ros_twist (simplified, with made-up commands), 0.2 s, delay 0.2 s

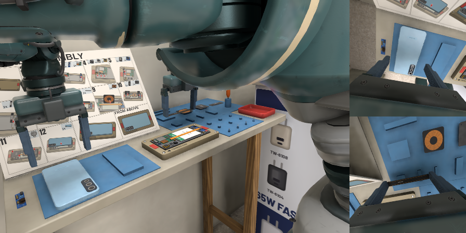R 477 -56 50, 10 1 -99, 1 -100 -1, 109. L 362 341 74, 0 0 -100, 1 -100 0, 92. Base. Camera -116 395 271, 77 -56 -31, -60 -80 -6

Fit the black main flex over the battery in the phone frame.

right_twist: {linear: {x: -0.090, y: 0.070, z: -0.007}, angular: {x: 0.00, y: -0.01, z: 0.02}}
right_gripper: {position: 0.105}
left_twist: {linear: {x: 0.000, y: 0.000, z: 0.000}, angular: {x: 0.00, y: 0.00, z: 0.00}}
left_gripper: {position: 0.092}
cmd_vel: {linear: {x: 0.000, y: 0.000}, angular: {z: 0.00}}
